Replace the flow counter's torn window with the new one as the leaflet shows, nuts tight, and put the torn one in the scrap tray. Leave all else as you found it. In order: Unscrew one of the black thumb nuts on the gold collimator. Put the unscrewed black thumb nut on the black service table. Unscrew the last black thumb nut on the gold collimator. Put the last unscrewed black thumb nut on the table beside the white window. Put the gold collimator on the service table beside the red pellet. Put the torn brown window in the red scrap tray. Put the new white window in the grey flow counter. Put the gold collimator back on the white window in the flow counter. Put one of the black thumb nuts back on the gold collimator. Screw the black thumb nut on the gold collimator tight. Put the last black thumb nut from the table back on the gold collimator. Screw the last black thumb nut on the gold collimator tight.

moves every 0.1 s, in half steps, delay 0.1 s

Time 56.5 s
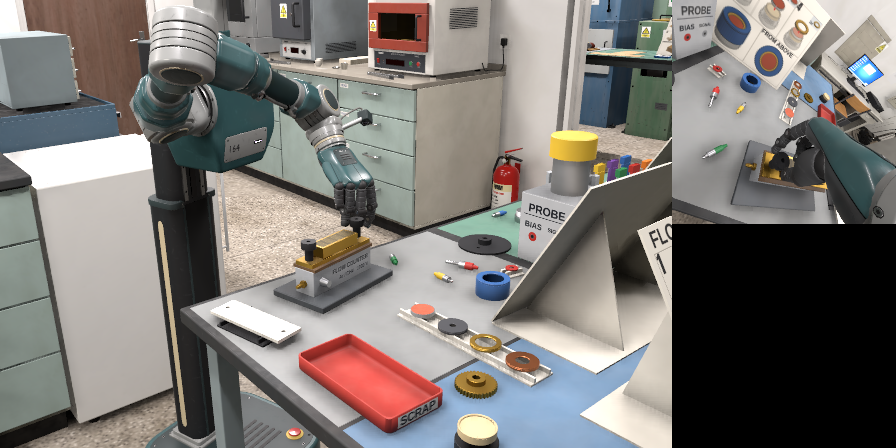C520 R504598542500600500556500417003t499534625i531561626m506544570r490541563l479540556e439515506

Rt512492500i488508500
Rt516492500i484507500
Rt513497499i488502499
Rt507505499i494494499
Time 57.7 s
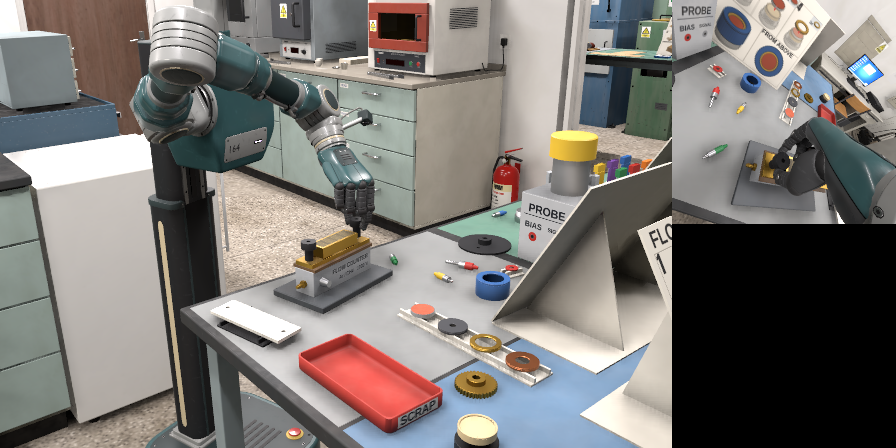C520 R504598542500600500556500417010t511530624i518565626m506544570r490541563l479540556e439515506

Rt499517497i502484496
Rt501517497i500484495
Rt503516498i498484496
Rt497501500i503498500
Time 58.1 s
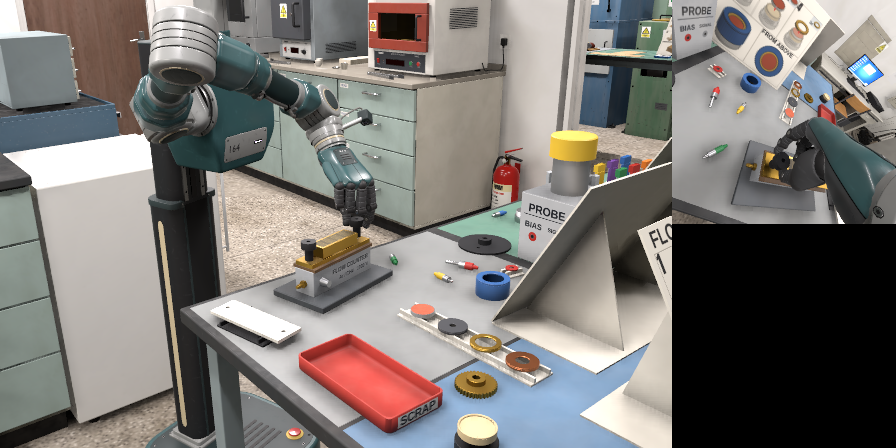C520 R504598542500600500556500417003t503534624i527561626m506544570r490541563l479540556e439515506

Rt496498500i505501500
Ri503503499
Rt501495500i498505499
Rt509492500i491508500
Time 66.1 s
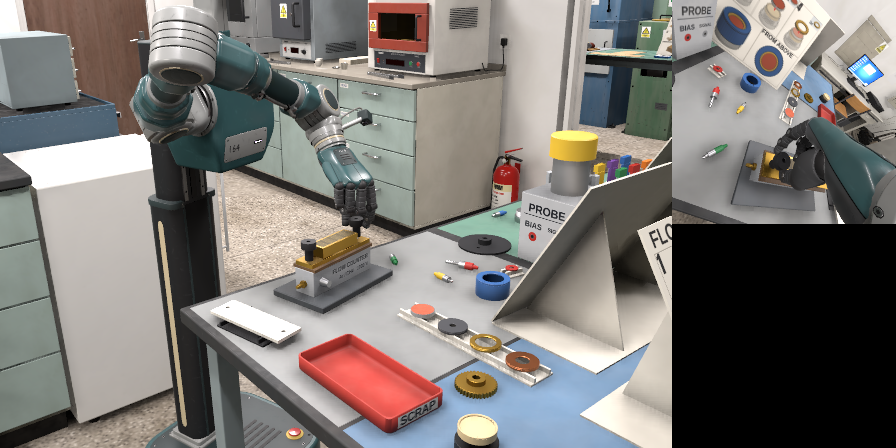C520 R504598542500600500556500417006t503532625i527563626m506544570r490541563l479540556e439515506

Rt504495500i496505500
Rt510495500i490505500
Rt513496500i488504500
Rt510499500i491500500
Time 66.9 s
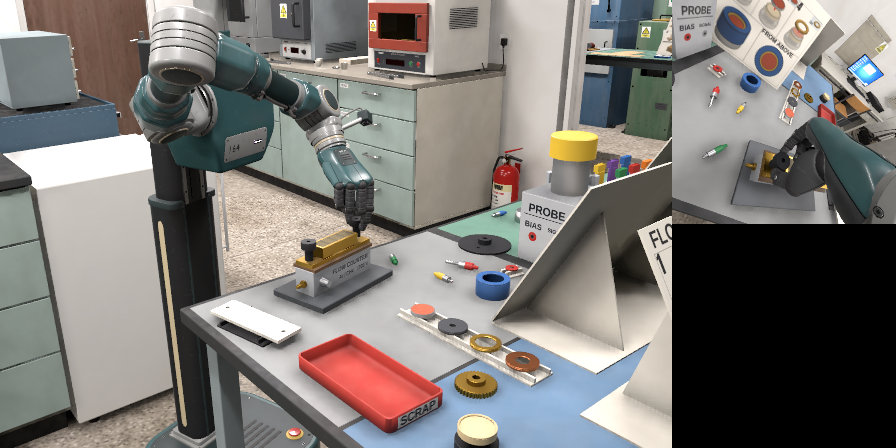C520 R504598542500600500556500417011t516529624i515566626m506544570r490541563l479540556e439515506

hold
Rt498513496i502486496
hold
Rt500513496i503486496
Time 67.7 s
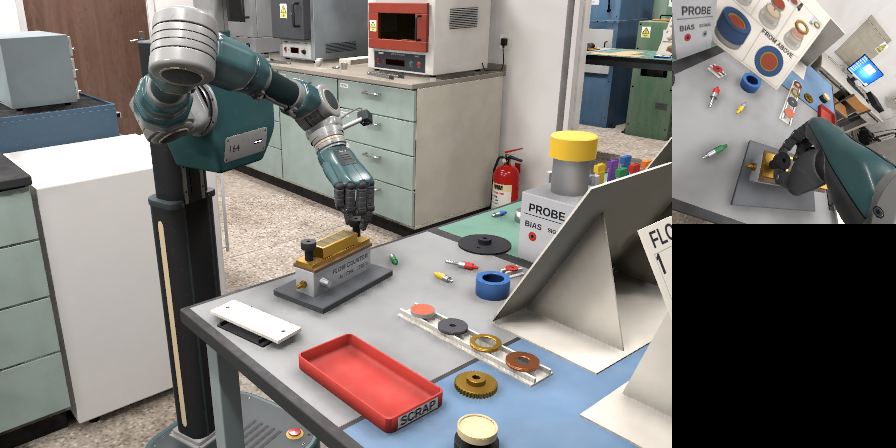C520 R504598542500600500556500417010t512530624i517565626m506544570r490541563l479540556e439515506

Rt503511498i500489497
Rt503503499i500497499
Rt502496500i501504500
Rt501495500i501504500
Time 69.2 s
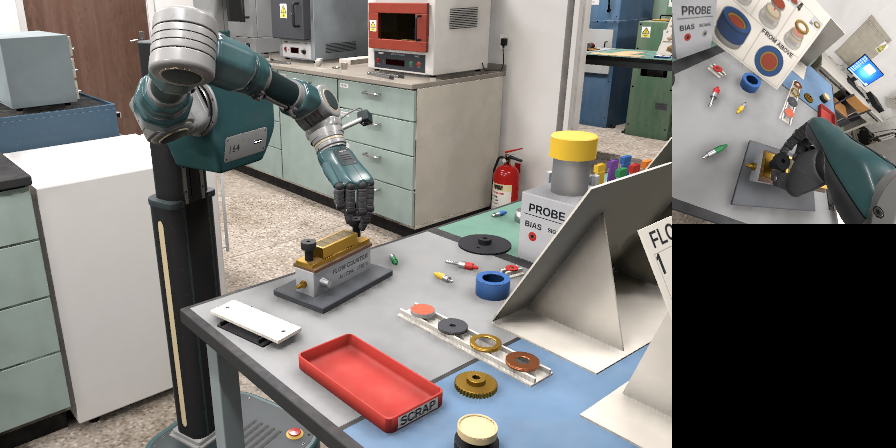C520 R504598542500600500556500417013t515527625i515567626m506544574r490540566l479539559e439515506

Rt500506498i501493498m500500499
Rt501511497i502488497m500500497r500500497l501500498
R499500503500490500500t501514496i502485496
R499498503500462500500i502486496m500500497r500500497l501501497
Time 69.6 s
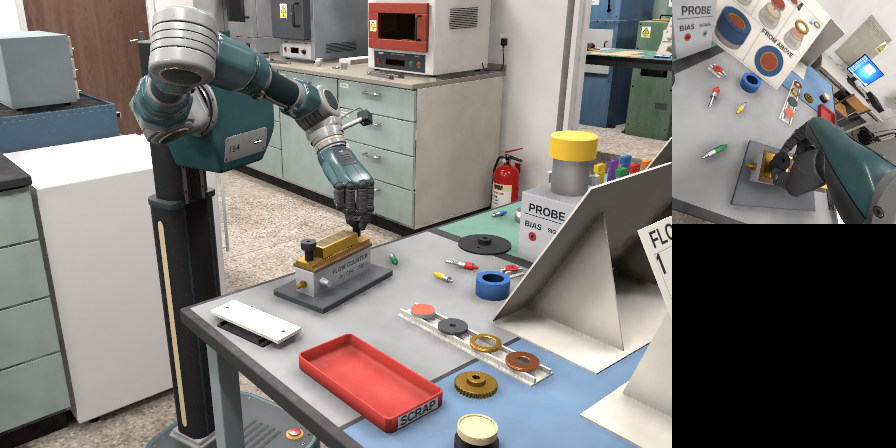C520 R504598542500600500556500417011t515529624i515566625m506544572r490540564l479539558e439515506

R499498503500436500500i502486496m500500497r500500497l501500497
R498498501500424500500m500500497r500500497
R499498503500432500500m500500497r500500497l500500498e429518476
R500494504499460498500m500500497r500500497l500500498e458506488
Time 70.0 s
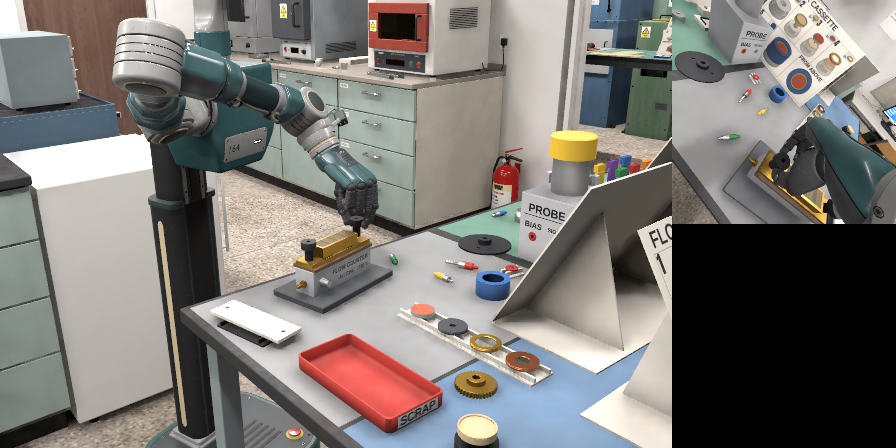C520 R504598541500600500587500451011t515529624i515565625m507544569r491540561l480539555e428518501

R500490504
R500488504m500500497r499501498l500501498
R499488503
R498488501m500500497
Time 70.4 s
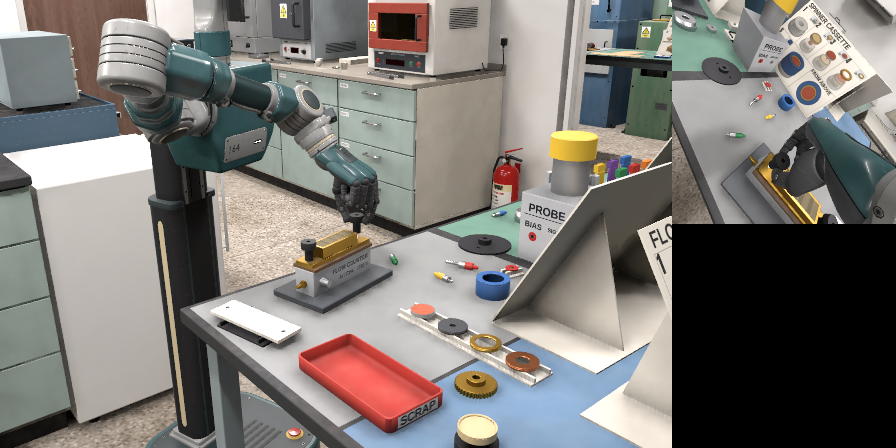C520 R504596542500600499592500461011t515529624i515565625m507544565r490540558l479540553e422519500

R498490501m500501498r500501499l500501499
hold
hold
R510490496r500501499l500501499
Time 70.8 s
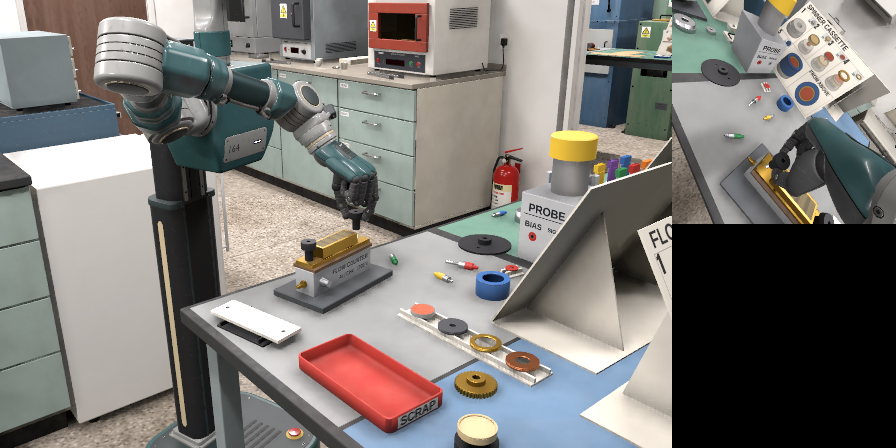C520 R504595541500600500592500461011t515529624i515565625m507545563r490541557l478541552e421518500

R522484486500502500500
R540498470500508500500
R556520458500516500500r500502499
R568534451500520500500e553514505
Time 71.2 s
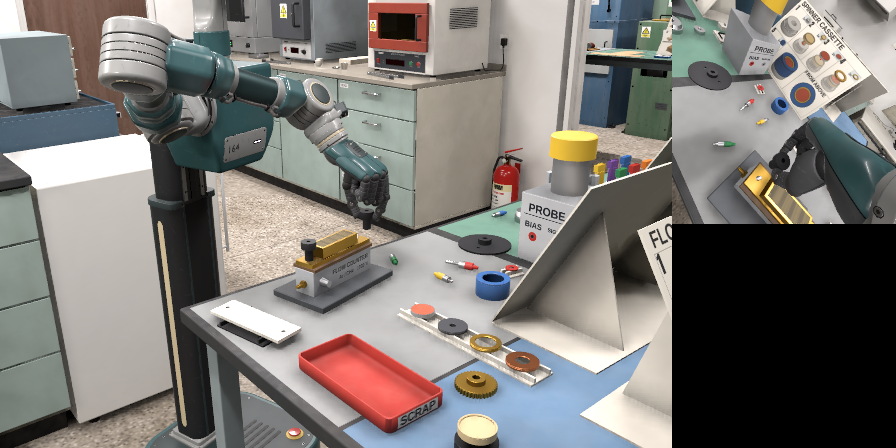C520 R510594536500600500590500457011t515529624i515565625m507545563r490542556l478542551e423518500

R568540451500524500500e557516509
R562550455499526498500
R550562462499524498500
R532568476499518498500
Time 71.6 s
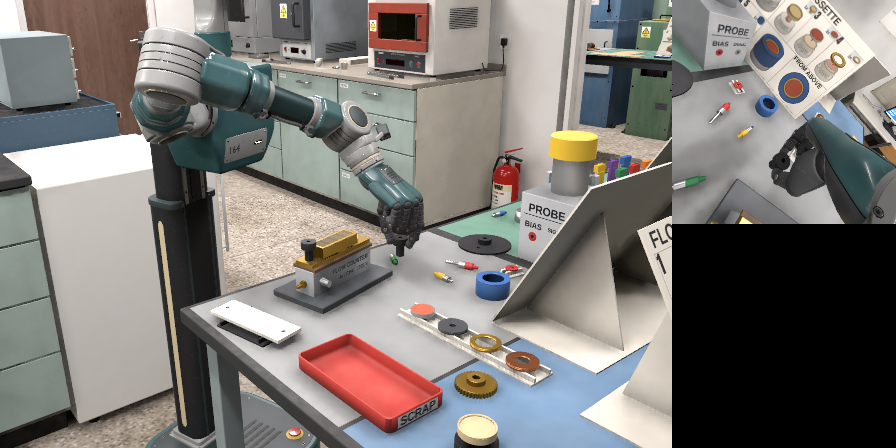C520 R524604526500600500581500442011t515529624i515565625m507545563r490543555l478542551e435522502

R515566491499512498500
R506548501
R502528503
R499516503
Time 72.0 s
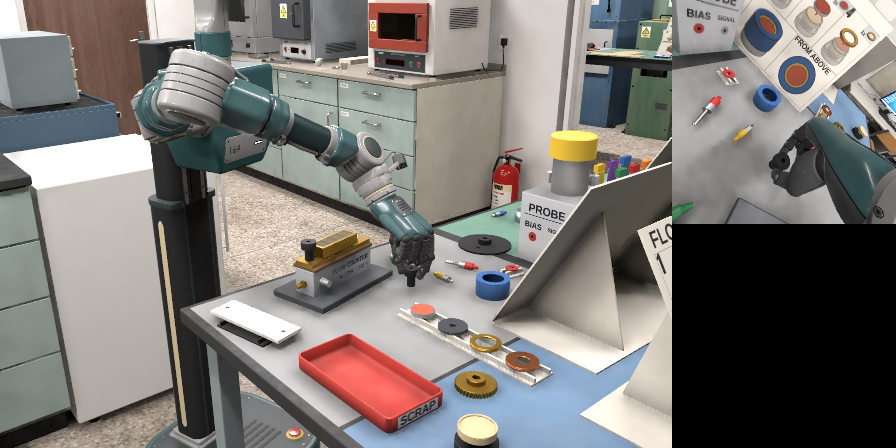C520 R528616523500600500577500436011t515529624i515565625m507545563r490543555l478542551e443530502

R498510504500502500500
hold
R500500504
hold
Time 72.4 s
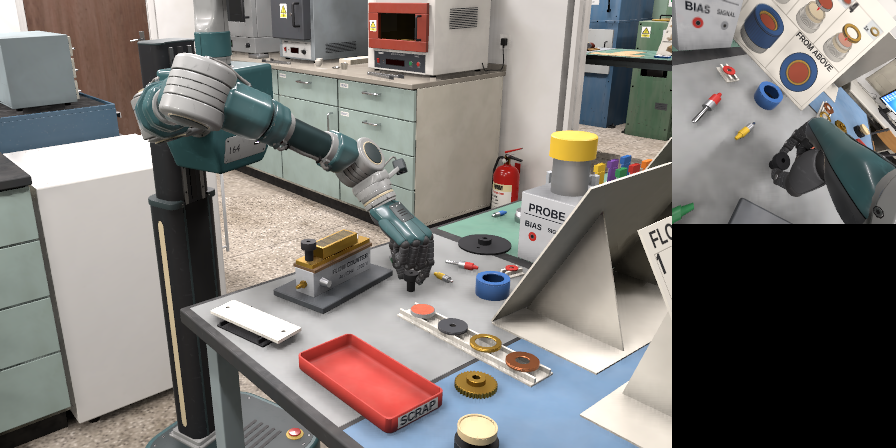C520 R527618523500600500576500435011t515529624i515565625m507545563r490543555l478542551e444531502

hold
Rt501510497i501490497
Rt500503499i500496499
Rt500499500i500501500
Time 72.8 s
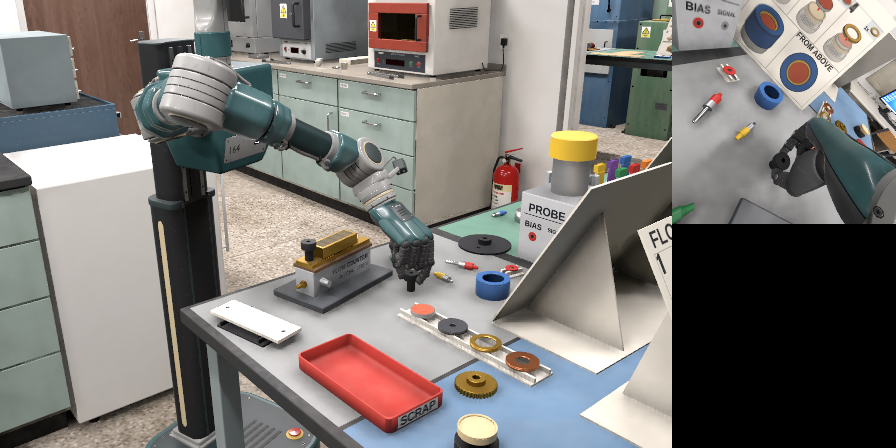C520 R528618524500600500576500435011t515529624i515565625m507545563r490543555l478542551e444531502

Rt500499500
Rt500498500i500502500
Rt500498500i500502500
Rt500494500i500506500m500499502r500499501l500499501
Rt500493500i500507500m500499505r500497503
Rt500494500i500506500m500498507r500499505l501498505
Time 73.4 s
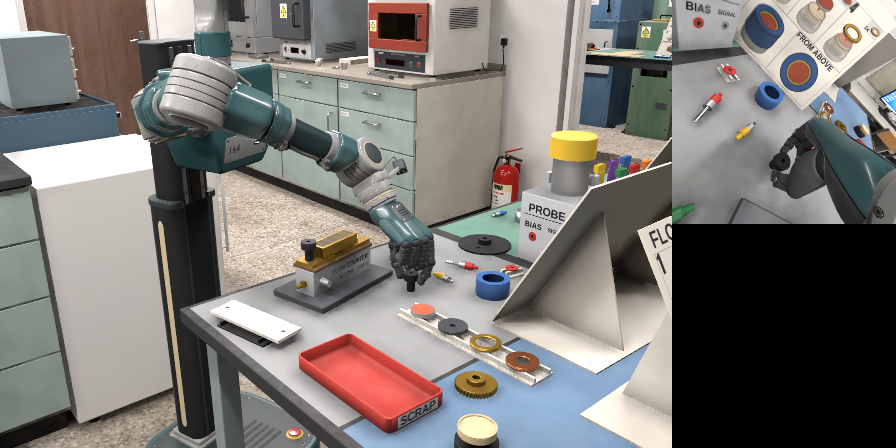C520 R528618524500600500576500435017t515525624i515569625m507545563r490543556l478542551e444531502

Rm500499507r500497505l501499504
Rm500500506r500499506l501499506
hold
R499496503r500501503l500499504
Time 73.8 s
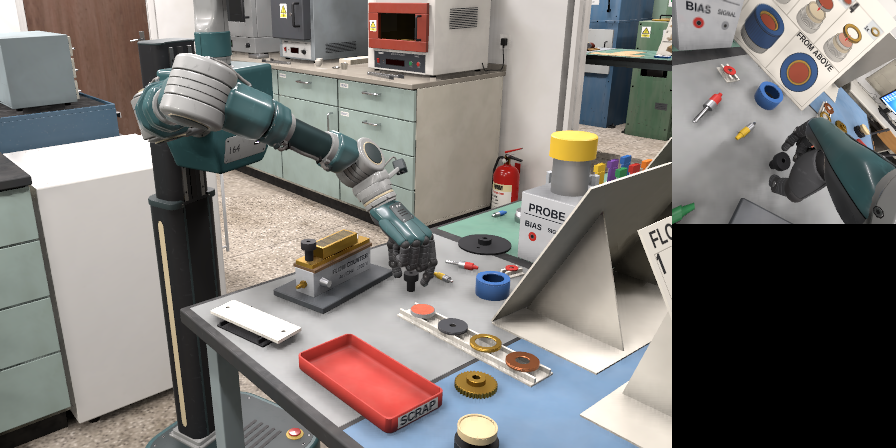C520 R528618524500600500576500435025t515519624i515575625m507543572r490540562l479540556e444531502

R498478501t500499500r500500502l500500502
R497456502500502500500m499500501l500500501e490472504
R487434501500512500500
R476424499498526501500m500500501
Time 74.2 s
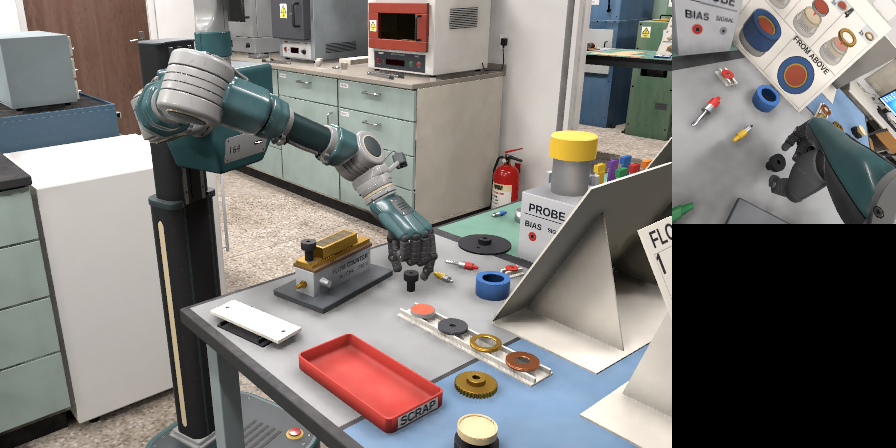C520 R527614523500600500576500435026t515518624i515575625m506544574r491540565l479539559e443528502

R457432496498538501500
R444446492500546500500
R434460492500550500500
R430470494501550502500e479476504
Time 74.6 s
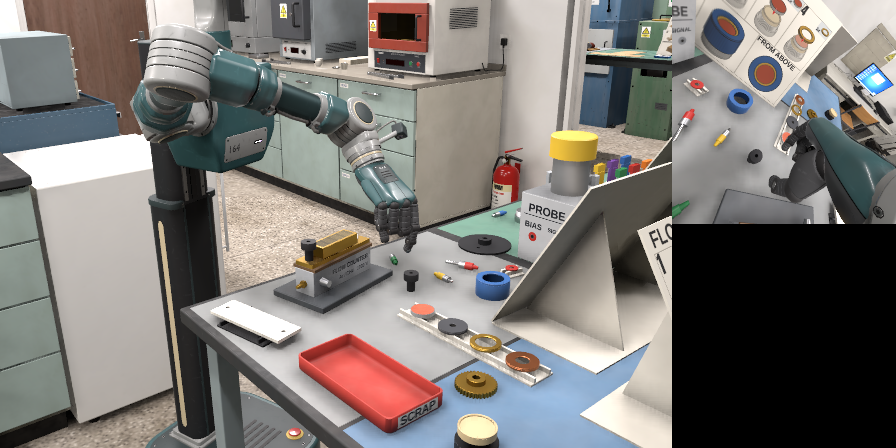C520 R521601522500600500561499421026t515518624i515575625m506543574r491540565l479539559e437520503

R430474494501552502500
R430474494498552501500
R428476493498552501500
R424476491499550503500
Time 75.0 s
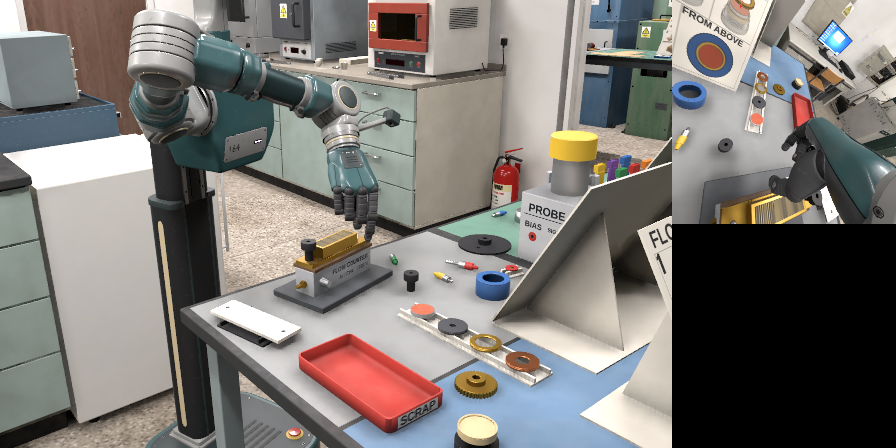C520 R504593520501600500522500403026t515518624i515575625m506544574r491540565l479539559e432516503

R423476489501544502500
R426480491501536502500
R442496493501522502500e464498494
R462510495499510503500e476504496
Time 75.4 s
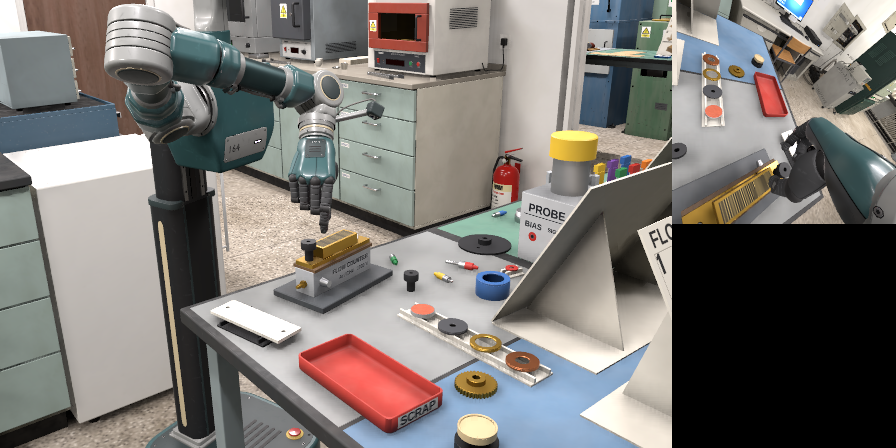C520 R488589518501600500490500400026t515518624i515575625m506544574r491540565l479539559e423514502

R483512499
hold
hold
hold
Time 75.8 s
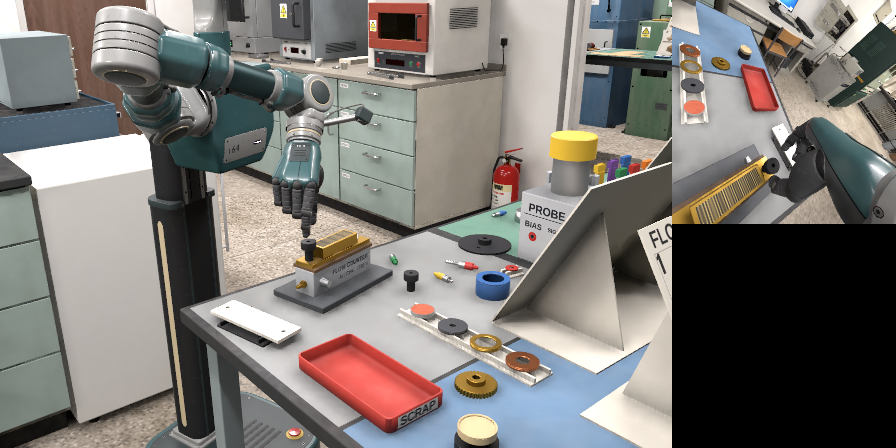C520 R483590516500600500486500401026t515518624i515575625m506544574r491540565l479539559e420514502

R497516502
R494532501
R495536503
R498528504
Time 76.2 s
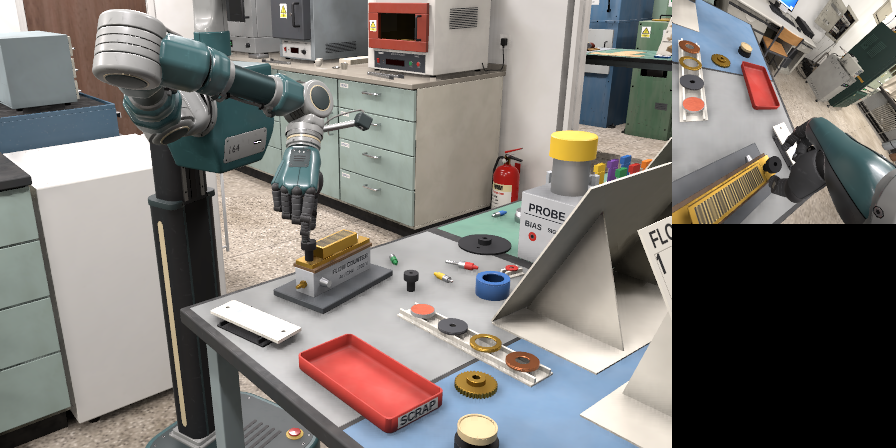C520 R483593516500600500486500401026t515518624i515575625m506544574r491540565l479539559e421516501

R500516504
R499504503
hold
hold
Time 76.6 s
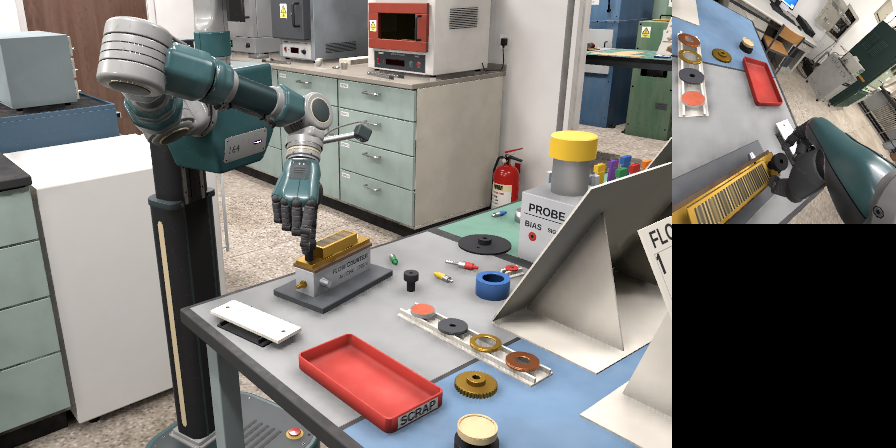C520 R482598517500600500486500401026t515518624i515575625m506544574r491540565l479539559e423518500

Rt500502500i500497500
Rt500505500i500495500
hold
Rt500504500i500495500
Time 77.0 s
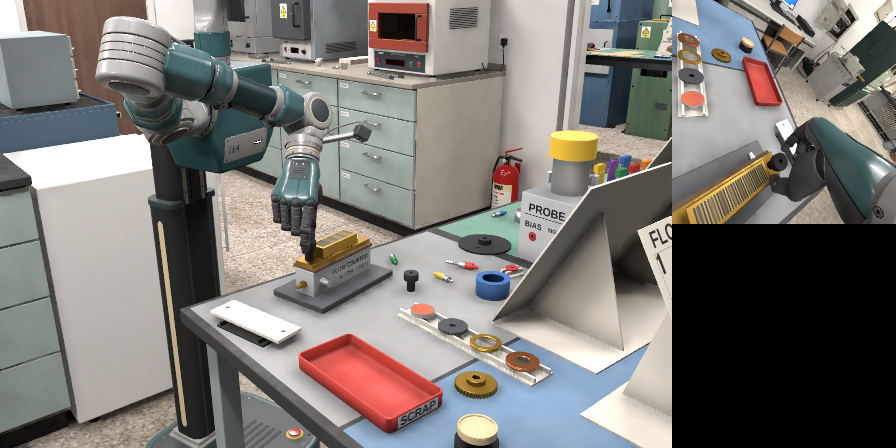C520 R482598516500600500486500401021t515521624i515572625m507544574r491540565l479539559e422518500

Rt500503500i500495500
Rt500503500i500495500
Rt500503500i500495500
Rt500504500i500495500
Ri500500499
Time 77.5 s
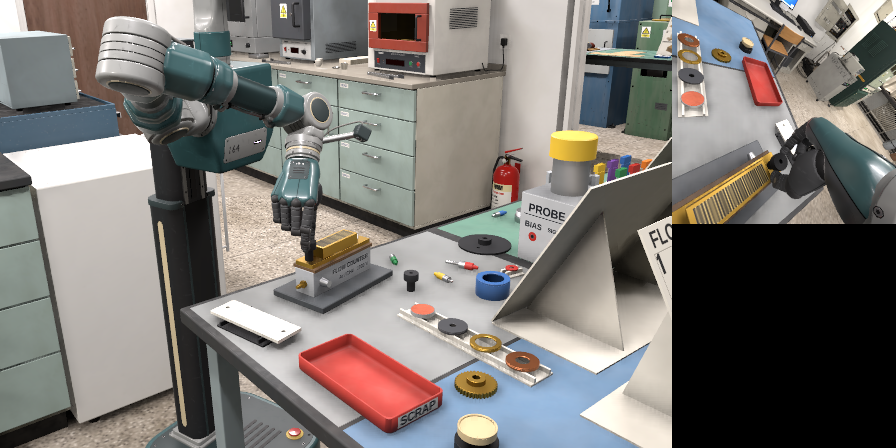C520 R482598516500600500486500401014t515526624i515566626m507544574r491540565l479539559e422518500

R500500504t500504500i500501499
Rt500507499i501490498m500500499
Rt502514496i503481495m500500497r500500498l500500497
R499498503500494500500t502520493i504474491r500500497l501500497
R499500503500460500500m500500497
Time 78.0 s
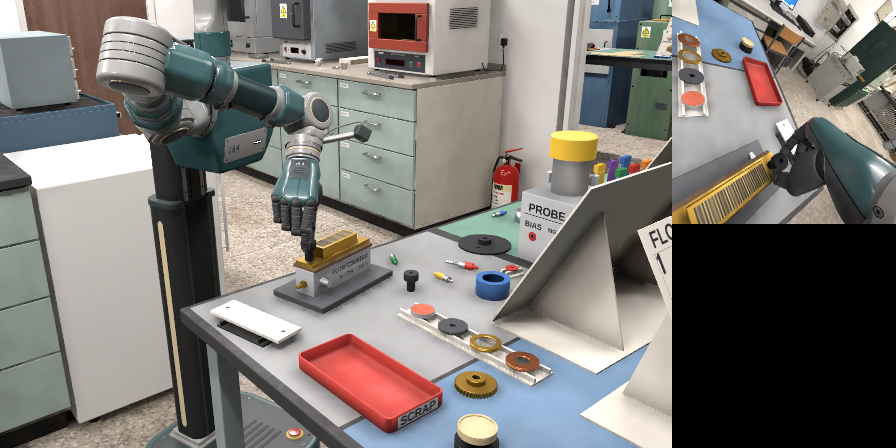C520 R482598516500600500486500401011t515529624i515565626m507544573r491540565l479539559e423518500

R499500503500422500500t503521493m500500497r500500497l501501498e417538476
R499498503502404499500m500500497r500500497l500500498e385570470
R499498503499408498500m500500497l500500498e384572480
R499498503499442498500t501521493m500500497r499500497l500500498
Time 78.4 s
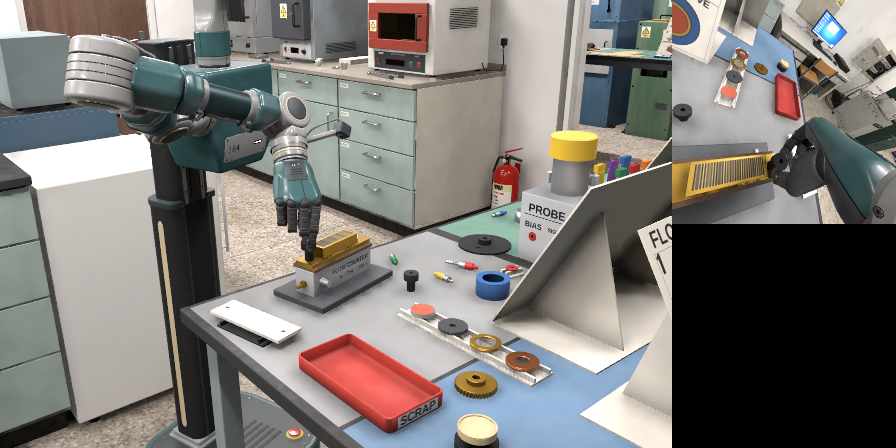C520 R482598516499600501533501406010t516529624i515564625m507544569r491540561l479540555e408525496

hold
Rt498521493m500500497r500501497l500501498
R500498504499500498500
Rm500500497l500501498
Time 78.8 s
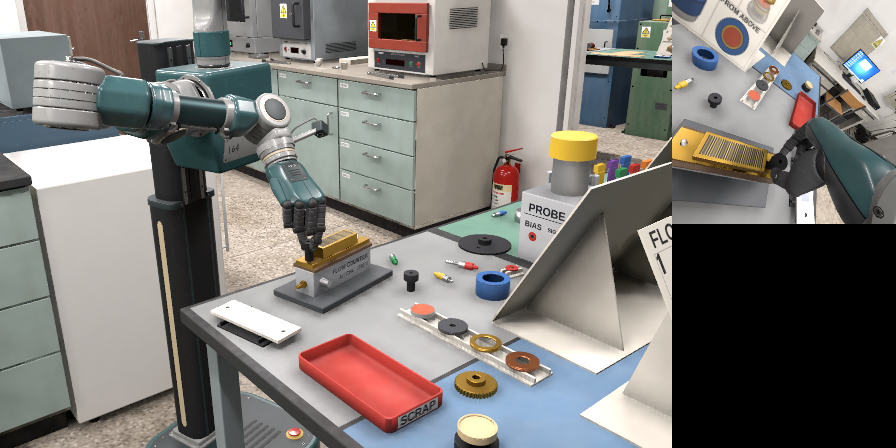C520 R482598516500600500556500417010t516529624i515564625m507544566r490540558l479540553e399530495

Rt501521493m500501498r499501499
Rt501511497i502489497m500500501r500500501l500500501
Rt500500499i500500499m500500503r500499502l500499502
Rt500495500i500505500m500499504r500499503l501499503
Rm500500503r500499503
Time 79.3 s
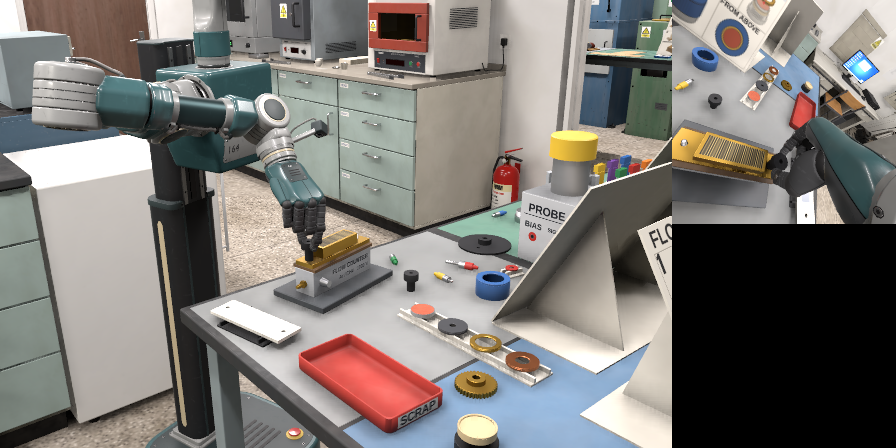C520 R482598516500600500556499417011t516528624i515565625m507544565r490540558l478541553e398531495

Rm500500503l501500502
R499500503r500500502
Rm500500502l500500502
Rt500503500i500496500r500500501
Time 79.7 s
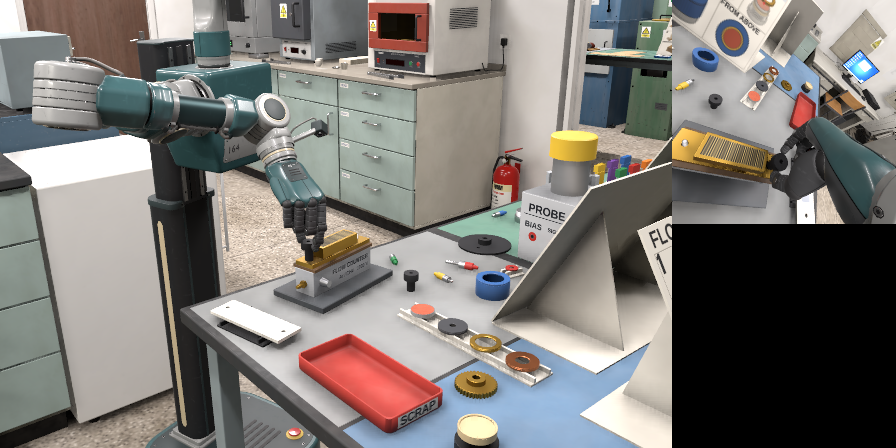C520 R482598516500600500556499417017t515524624i515569625m507544569r490540561l479540555e399531495

Rt501510499i501490499m500500502r500500501
Rt501515497i502485497
Rt497515497i502485496r500500501
Rl500500501
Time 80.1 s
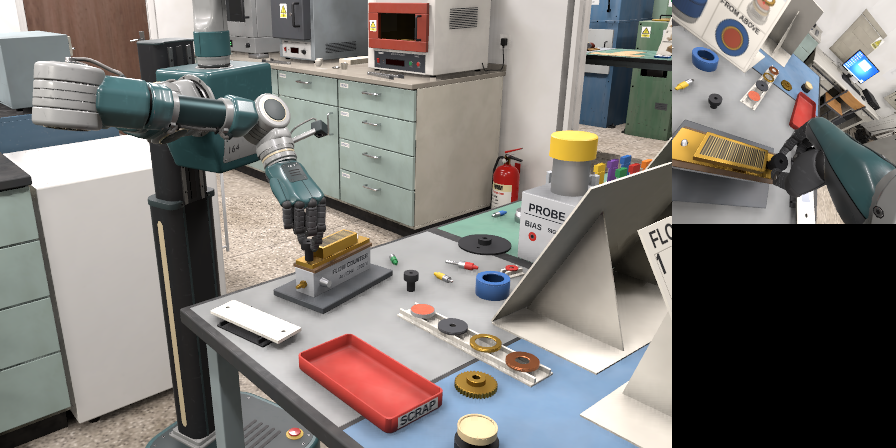C520 R482598516500600500556499417011t516528624i515565625m507544571r490540562l479540557e398531495

Ri503486496
Rt497514496i504485495
Rt497515496i505485495
Rt497516496i504484495m500500501
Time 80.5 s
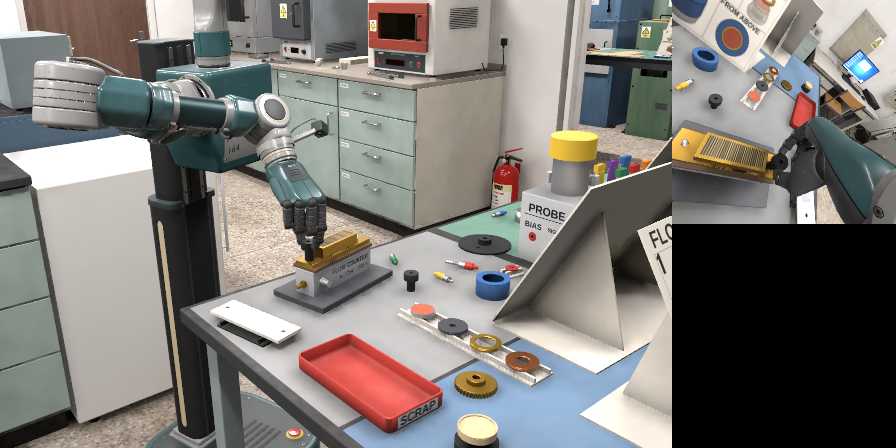C520 R482598516500600500556499417010t512529624i518565625m507544571r490540563l478540557e399531495

Rt498517497i503484496r500500501
Rt499517497i501484496
Rt501517498i500484496
Rt496504500i503496500
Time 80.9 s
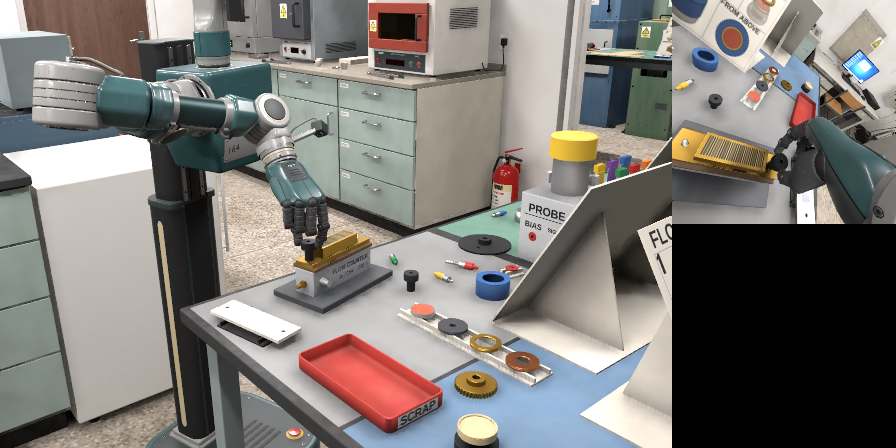C520 R482598517500600500556499417005t504532624i526561626m507544572r490540564l478540558e398531495

Rt496501500i503499500
Rt496499499i504501499
Rt498498499i501502499
Rt504494500i496506500
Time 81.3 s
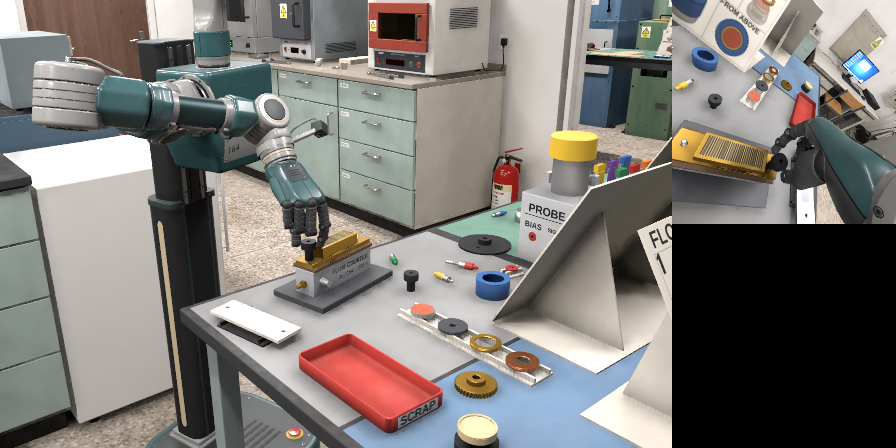C520 R482598516500600500556499417004t499533624i531560625m507544572r490540564l478540558e398531495

Rt511492500i490507500
Rt514493500i486506500
Rt512498500i489502500
Rt507505499i495495499
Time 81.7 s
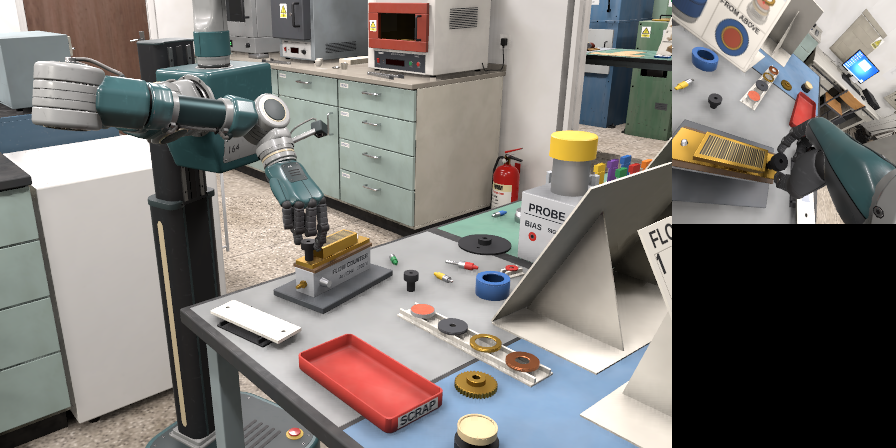C520 R482598516500600500556499417015t511525624i519568625m507544572r490540564l478540558e398531495

Rt503512498i499487498
Rt501515497i501485497
Rt498514497i502485496
Ri503486496
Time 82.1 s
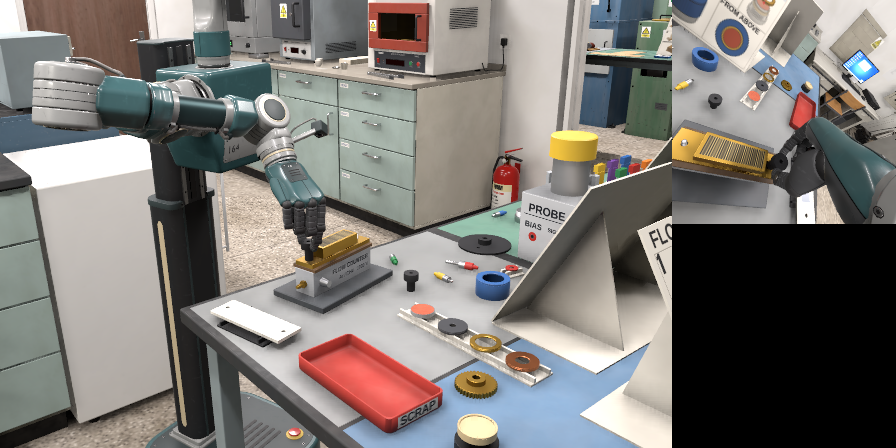C520 R482598516500600500556499417010t515529624i515565626m507544572r490540564l478540558e398531495

Rt497514496i504485495
Rt497515496i504485495
Rt497516496i504485495
Rt498517497i503484495
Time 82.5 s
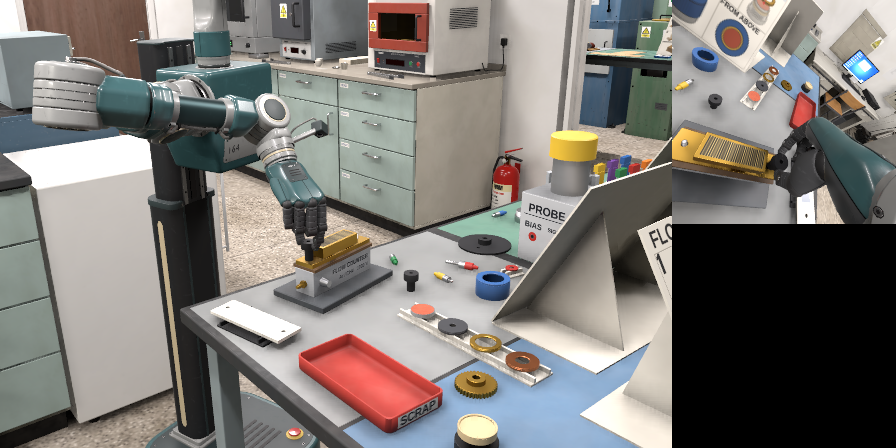C520 R482598516500600500556499417009t510529624i519564625m507544572r490540564l478540558e398531495

Rt500517497i503484495
Rt501517497
Rt503516497i499484495
Rt497502500i502498500
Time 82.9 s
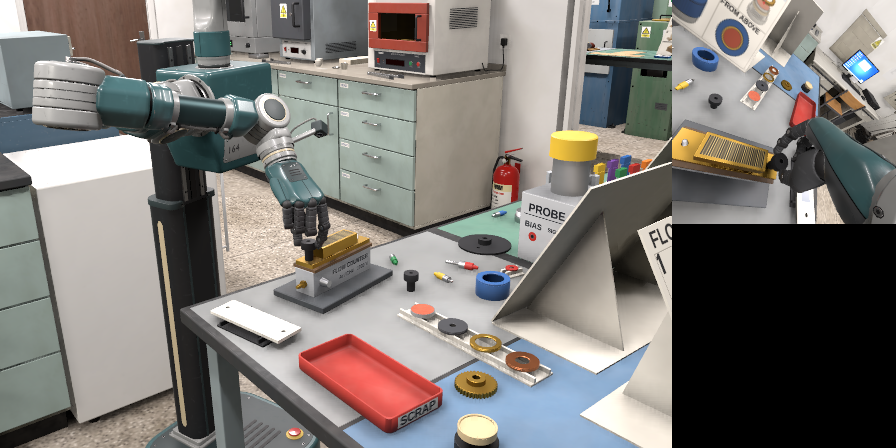C520 R482598516500600500556499417003t503534624i527560625m507544572r490540564l478540558e398531495

Rt496499500i504501500
Rt496497500i503502500
Rt501495500i499504500
Rt508492500i492507500
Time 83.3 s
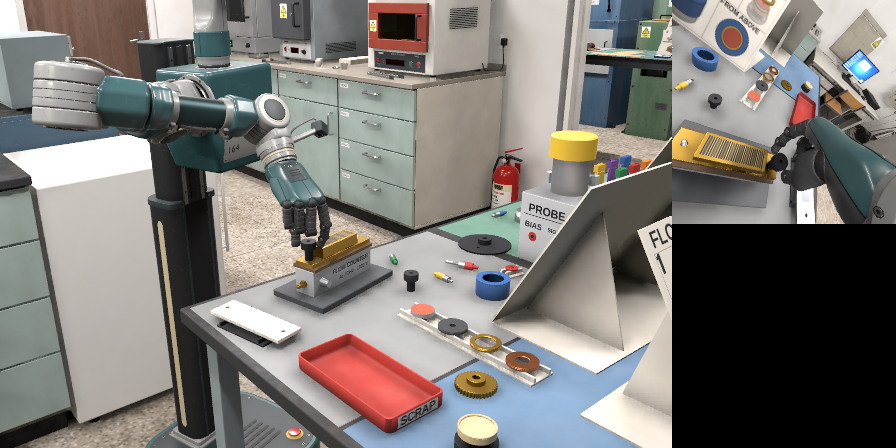C520 R482598516500600500556499417005t499532624i531561625m507544572r490540564l478540558e398531495

Rt514493500i487507500
Rt514495500i487505500
Rt509502499i492498499
Rt504510498i497490498
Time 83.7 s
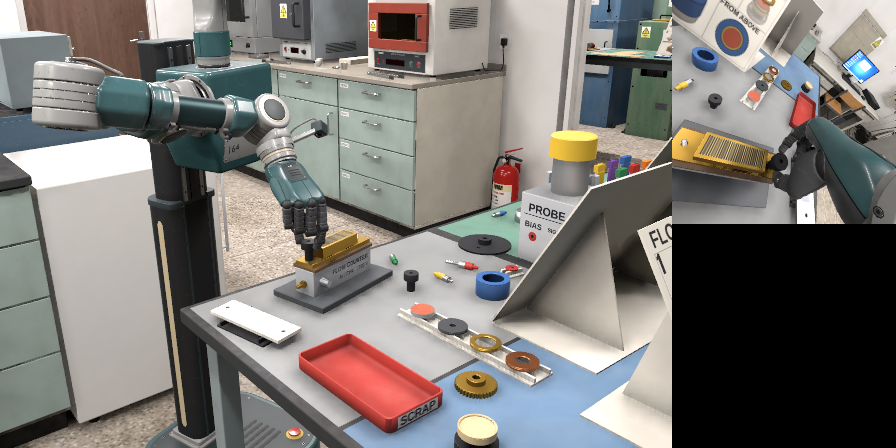C520 R482598516500600500556499417016t514525624i517569625m507544572r490540564l478540558e398531495

Rt502515497i501485497
Rt498514497i502485497
hold
Rt497514497i503485496
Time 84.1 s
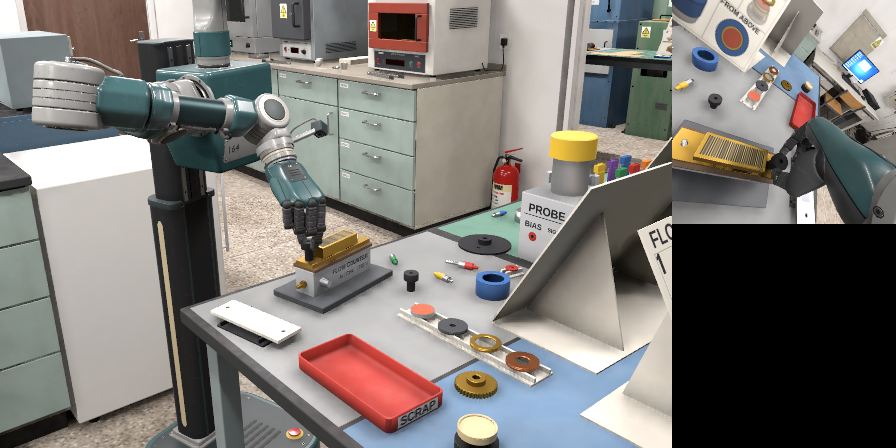C520 R482598516500600500556499417010t515529624i516565625m507544572r490540564l478540558e398531495

Rt497515497i504485496
Ri504485495
Rt498517496i504484495
Rt499517497i503484495
